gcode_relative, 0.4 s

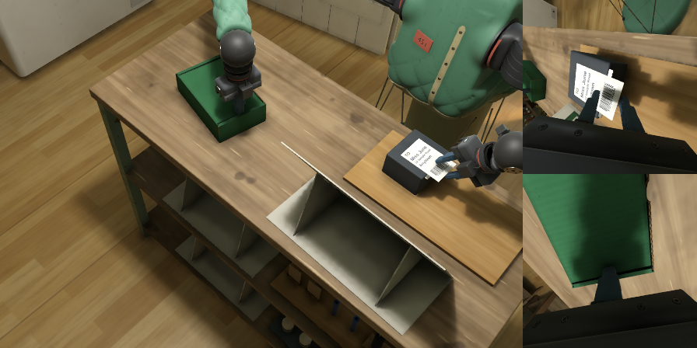R 724 -224 81, 1 0 -100, -98 20 -1, 0. L 505 278 98, 0 -58 -82, -1 82 -58, 36. Camera 1406 545 1218, -41 -41 -81, -71 70 1

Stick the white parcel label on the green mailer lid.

T1 G91 G1 X0.8 Y0.1 Z6.9
T2 G91 G1 X1.1 Y-4.4 Z8.7 A-0.1 B0.1 C-0.1 S24.0
